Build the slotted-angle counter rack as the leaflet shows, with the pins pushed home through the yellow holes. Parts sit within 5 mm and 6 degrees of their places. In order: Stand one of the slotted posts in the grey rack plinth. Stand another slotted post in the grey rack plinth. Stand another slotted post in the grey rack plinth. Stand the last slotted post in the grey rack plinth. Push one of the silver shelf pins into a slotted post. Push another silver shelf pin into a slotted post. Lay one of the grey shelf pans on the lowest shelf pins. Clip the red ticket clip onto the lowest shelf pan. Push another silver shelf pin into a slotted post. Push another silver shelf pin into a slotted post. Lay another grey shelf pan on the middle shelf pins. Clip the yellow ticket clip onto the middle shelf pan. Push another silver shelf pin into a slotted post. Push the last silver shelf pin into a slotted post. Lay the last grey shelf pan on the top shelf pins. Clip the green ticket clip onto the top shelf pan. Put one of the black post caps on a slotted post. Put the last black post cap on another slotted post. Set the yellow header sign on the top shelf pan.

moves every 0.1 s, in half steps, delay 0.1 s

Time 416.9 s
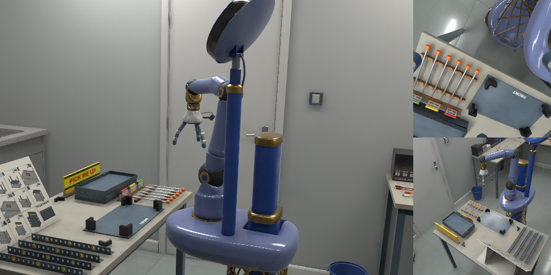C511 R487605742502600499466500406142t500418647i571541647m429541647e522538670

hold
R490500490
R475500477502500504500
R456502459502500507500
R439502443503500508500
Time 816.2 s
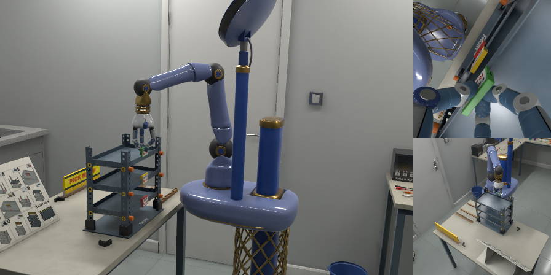C511 R436602687498600498404499526002t500487645i503505645m493505644e506523727

R500504500
R500504500
R500504500
R500506500
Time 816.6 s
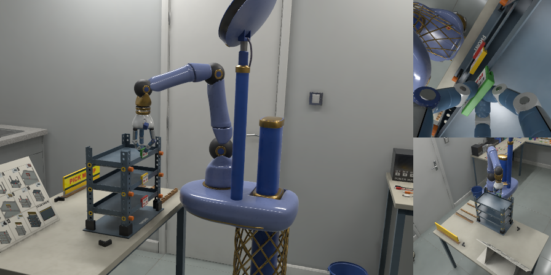C511 R436603687498600498404499526002t500487645i503505645m493505644e506523727

R500508500
R500508500
R501508501
R501508501
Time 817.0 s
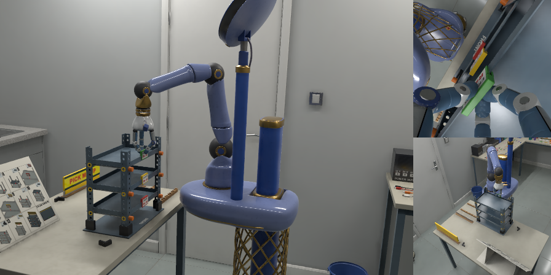C511 R436605687498600498403499526002t500487645i503505645m493505644e506523727

R499506501
R500506500
R500504500
R500502500
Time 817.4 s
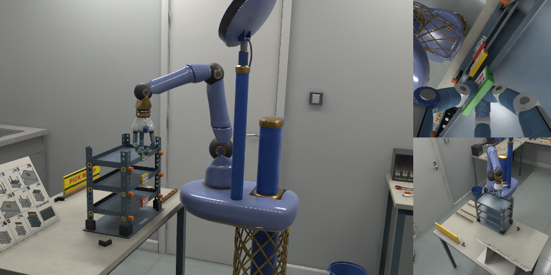C511 R436606687498600498404499526002t500487645i503505645m493505644e505523727

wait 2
Rt500515492i483488486m517490488
R501502499t500501500i499500500m501500500
Rt500499500i501500500m499500500
R503502500t500499500i501500500m499500500
Rt500498499i501500499m499500499
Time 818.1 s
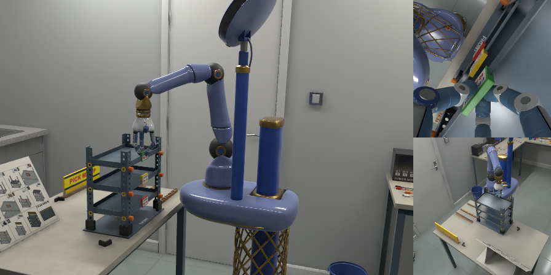C511 R436606687498600498404499526006t500485646i504507646m492506645e506523727

R500500500t500498499i502500499m499500499
R500498500t500490500i513505500m491504501
R500494500t500483501i523510500m485508502
R500486500t500487501i522509501m485508502
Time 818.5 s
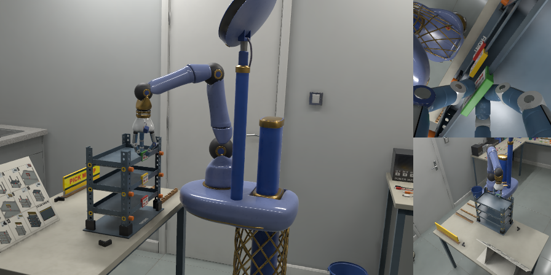C511 R436606687498600498404499526012t500481645i508508645m489507644e506523727

R500478500t500494501i512505501
R501468499t500501501
R504462498
R507462498t500501500
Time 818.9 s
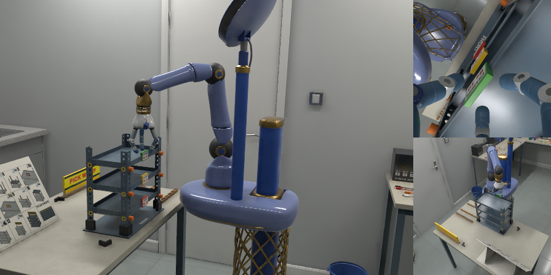C511 R437601687498600498403499526044t500469647i527516646m475515646e508523727

R510466498
R506480500m499500500
hold
hold
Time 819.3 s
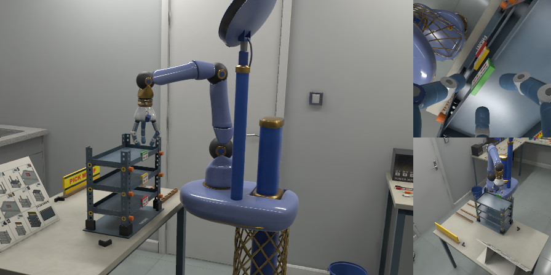C511 R438595687498600498403499526044t500470647i527516646m474515646e509523727

R500500500
R500496500500498500500
R496480502500492500500
R492462503500484500500
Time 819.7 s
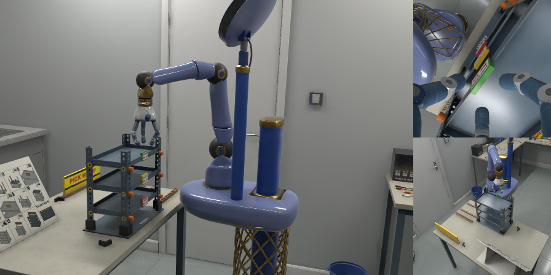C511 R438594687498600498403499525045t500470647i527516646m474515646e509523727

R492454503499480499500
R493458502499480499500
R494474500
R497492500501496499500
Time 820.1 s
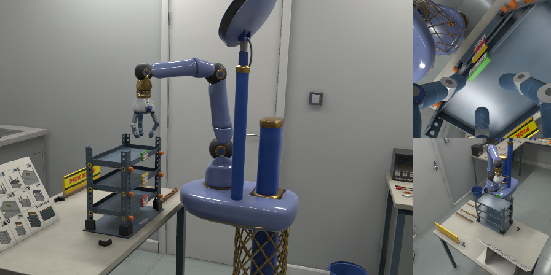C511 R436585687499600497401499511045t500470647i527516646m474515646e508523727

hold
hold
hold
B500502500
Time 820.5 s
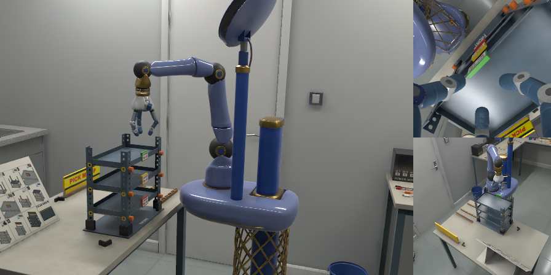C511 R436584687499600498401500510045t500470647i527516646m474515646e507523727

B500506500
B499511500
B499515500
B499519500
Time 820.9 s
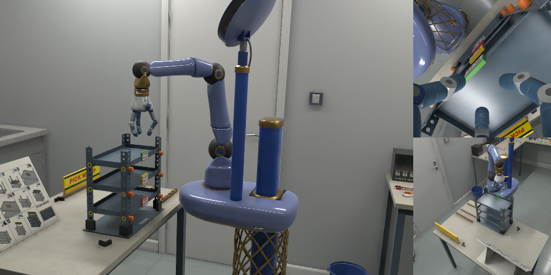C511 R435584683499600497401500510045t500470647i527516646m474515646e506523723

B499523500
B498527500
B498530500
B498533500
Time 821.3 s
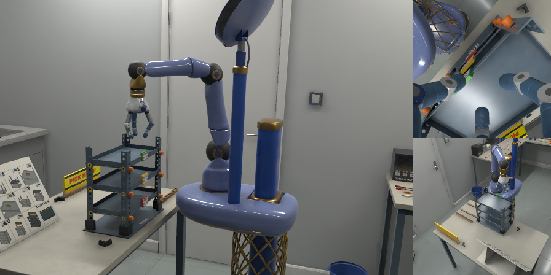C511 R432584672499600498401500510045t500470647i527516646m474515646e503523712

B497537500
B497540500
B497542500
B497543500
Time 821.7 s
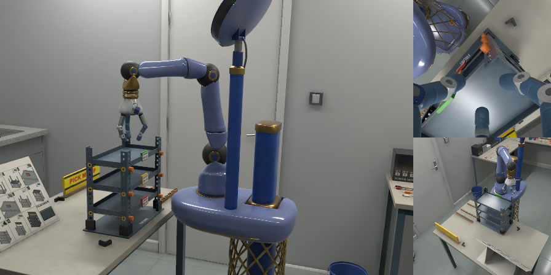C511 R428584657499600498401500510045t500470647i527516646m474515646e500523699

B497545500
B497547500
B497548500
B497547501
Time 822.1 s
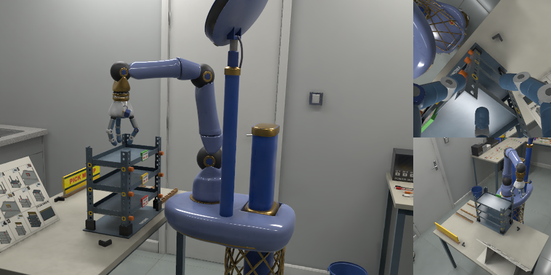C511 R422585635499600498401500510045t500470647i527516646m474515646e493523675

B497548501
B497548500
B497547500
B497546500
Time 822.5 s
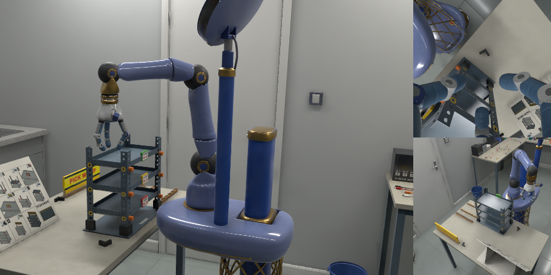C511 R417585617499600498401500510045t500470647i527516646m474515646e489523660

B497544500
B497543500
B497540500
B498537500
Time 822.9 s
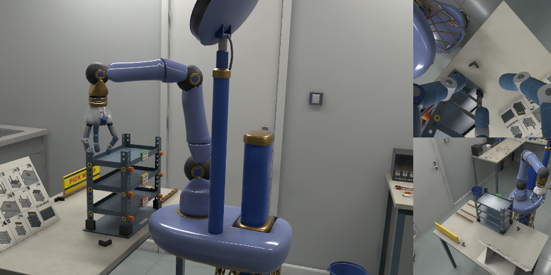C511 R412585597499600498401500510045t500470647i527516646m474515646e483523637

B498535500
B498531500
R501498501 B498527500
B499523500
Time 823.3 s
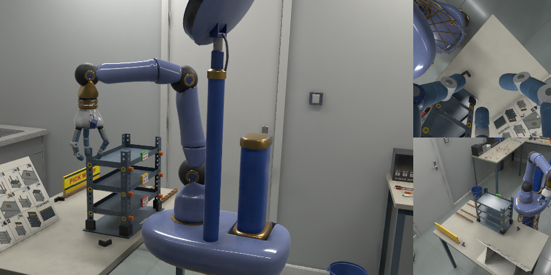C511 R408584583499600498401500510045t500470647i527516646m474515646e479523623

B499519500
B499515500
B499512500
B499507500
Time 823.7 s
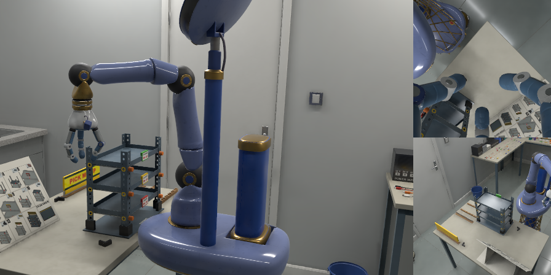C511 R406584577499600498401500510045t500470647i527516646m474515646e477523616

hold
hold
hold
hold
